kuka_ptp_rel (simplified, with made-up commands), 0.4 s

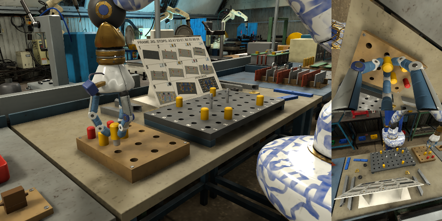R joints -30 33 15 88 -9 60 48, 444 332 86, 0 0 -100, 100 0 0, 17, tips 0 -17 146, 16 10 146, -11 7 146. Torso joints 506. Base. Camera -33 635 298, 69 -66 -29, -70 -72 -2

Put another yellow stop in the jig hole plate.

PTP_REL {A1 5.05, A2 -5.03, A3 -0.19, A4 2.23, A5 1.58, A6 2.62, A7 -5.66}
GRIP(2.0)
SET_thumb({thumb_x 0.0, thumb_y 1.7, thumb_z -1.6})
SET_index({index_x -2.0, index_y -1.4, index_z -2.5})
SET_middle({middle_x 1.6, middle_y -1.4, middle_z -1.6})
